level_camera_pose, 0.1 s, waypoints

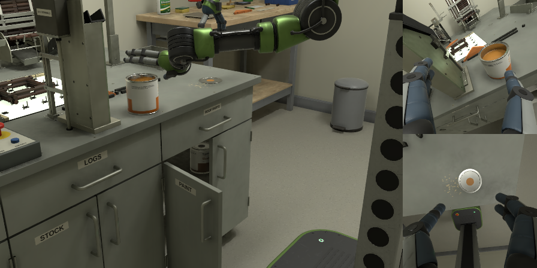R 40 321 1840, 1 100 0, 68 -1 74, 92, tips 0 -55 146, 12 54 147, -12 54 147. L -158 323 1331, -70 27 66, 68 54 50, 126, tips 0 75 145, 12 -74 147, -12 -74 147. Camera 1310, 0 38 93, 100 0 0
R510580710501600500568499574092t500500500i500500500m500500500 L461581583430527566568554550126t500500500i500500500m500500500

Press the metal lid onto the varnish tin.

R509582712501600500590499543092 L468579596424518563565511575126
